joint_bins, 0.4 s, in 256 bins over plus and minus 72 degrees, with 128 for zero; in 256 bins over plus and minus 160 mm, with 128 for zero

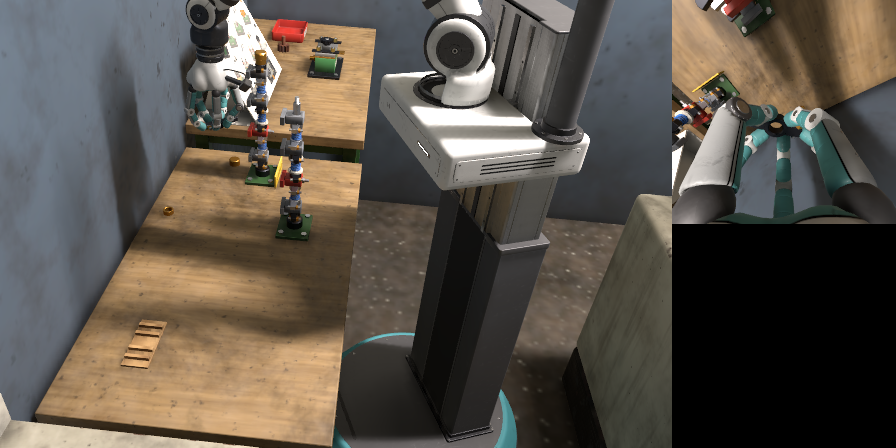R joints 33 33 109 1 38 -18, 488 -279 268, 1 0 -100, 96 -26 1, 31, tips 0 -26 146, 13 -5 146, 17 23 147, -9 12 147, -26 -8 146. Torso joints 852. Base. Camera 618 1004 937, -26 -76 -60, -96 28 6

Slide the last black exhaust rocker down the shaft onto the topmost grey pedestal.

135 98 151 127 135 81 25 128 128 128 128 128 128 129 128 128 129 129 128 127 127 128 128 128 128 128
